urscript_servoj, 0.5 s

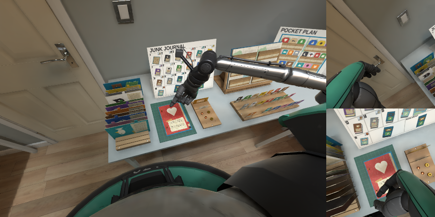R joints 61 67 -74 122 79 -71 109, 370 -139 160, -28 69 -67, 51 -49 -71, 0, tips 15 36 124, 16 57 126, 6 43 74, -10 40 66, -21 39 60. L joints 104 70 -57 115 86 -102 43, 407 274 507, 0 0 -100, -100 0 0, 96, tips 15 12 123, 21 -106 124, 4 -106 125, -13 -107 122, -28 -104 102. Torso joints 358. Base. Head -14 54. Camera 83 -18 577, 54 -14 -83, -25 -97 1
servoj([1.0691, 1.1691, -1.2845, 2.1354, 1.3767, -1.2408, 1.8995]) # right
rq_move(255) # right
set_thumb([0.015, 0.036, 0.124]) # right
set_index([0.016, 0.057, 0.126]) # right
set_middle([0.006, 0.043, 0.074]) # right
set_ring([-0.010, 0.040, 0.066]) # right
set_little([-0.021, 0.039, 0.060]) # right
servoj([1.8122, 1.2166, -1.0027, 2.0155, 1.5050, -1.7773, 0.7495]) # left
rq_move(0) # left
set_thumb([0.015, 0.012, 0.123]) # left
set_index([0.021, -0.106, 0.124]) # left
set_middle([0.004, -0.106, 0.125]) # left
set_ring([-0.013, -0.107, 0.122]) # left
set_little([-0.028, -0.104, 0.102]) # left
set_torso([0.358])
set_base([0.000, 0.000, 0.0000])
set_head([-0.2486, 0.9472])

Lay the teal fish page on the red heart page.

servoj([1.1633, 0.9493, -1.3283, 2.2589, 1.1031, -1.4413, 1.9655]) # right
set_thumb([0.015, 0.037, 0.124]) # right
set_base([0.000, 0.000, 0.0003])
